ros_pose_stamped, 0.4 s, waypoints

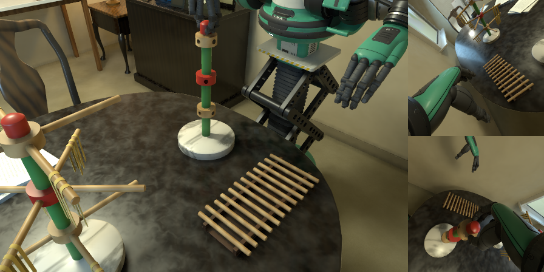R 527 72 385, 1 -1 -100, 14 99 -1, 35, tips 15 22 124, 24 71 125, 6 72 125, -10 40 65, -21 39 58. L 411 444 314, 0 0 -100, -100 0 0, 96, tips 15 12 123, 21 -106 124, 4 -106 125, -13 -107 122, -28 -104 102. Base. Camera 1019 674 627, -50 -61 -61, -78 63 0
right_pose: {position: {x: 0.5267, y: 0.0720, z: 0.3847}, orientation: {x: 0.068, y: 0.998, z: -0.003, w: 0.005}}
right_gripper: {position: 0.0348}
right_thumb: {thumb_x: 0.0145, thumb_y: 0.0218, thumb_z: 0.1241}
right_index: {index_x: 0.0239, index_y: 0.0715, index_z: 0.1249}
right_middle: {middle_x: 0.0062, middle_y: 0.0719, middle_z: 0.1253}
right_ring: {ring_x: -0.0096, ring_y: 0.0405, ring_z: 0.0647}
right_little: {little_x: -0.0210, little_y: 0.0385, little_z: 0.0579}
left_pose: {position: {x: 0.4114, y: 0.4436, z: 0.3138}, orientation: {x: -0.707, y: 0.707, z: 0.000, w: 0.000}}
left_gripper: {position: 0.0960}
left_thumb: {thumb_x: 0.0150, thumb_y: 0.0120, thumb_z: 0.1231}
left_index: {index_x: 0.0211, index_y: -0.1057, index_z: 0.1242}
left_middle: {middle_x: 0.0040, middle_y: -0.1062, middle_z: 0.1253}
left_ring: {ring_x: -0.0126, ring_y: -0.1069, ring_z: 0.1216}
left_little: {little_x: -0.0282, little_y: -0.1044, little_z: 0.1022}
base: {forward: 0.0000, left: 0.0000, turn_left: 0.000}

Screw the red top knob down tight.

right_pose: {position: {x: 0.5260, y: 0.0727, z: 0.3844}, orientation: {x: -0.147, y: 0.989, z: 0.002, w: 0.001}}
right_gripper: {position: 0.0229}
right_thumb: {thumb_x: 0.0147, thumb_y: 0.0282, thumb_z: 0.1241}
right_index: {index_x: 0.0239, index_y: 0.0685, index_z: 0.1251}
right_middle: {middle_x: 0.0062, middle_y: 0.0634, middle_z: 0.1253}
right_ring: {ring_x: -0.0096, ring_y: 0.0405, ring_z: 0.0657}
right_little: {little_x: -0.0208, little_y: 0.0386, little_z: 0.0591}
left_pose: {position: {x: 0.4109, y: 0.4442, z: 0.3134}, orientation: {x: -0.707, y: 0.707, z: 0.000, w: 0.000}}
base: {forward: -0.0001, left: 0.0001, turn_left: 0.000}
